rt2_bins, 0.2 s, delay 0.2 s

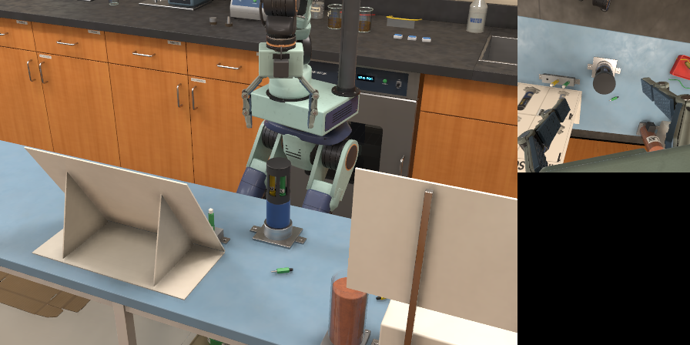R 483 279 1098, 1 0 -100, -59 81 0, 126. Camera 1574 1042 1691, -70 -53 -48, -60 80 -1

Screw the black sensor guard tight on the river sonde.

0 121 125 142 129 127 128 1
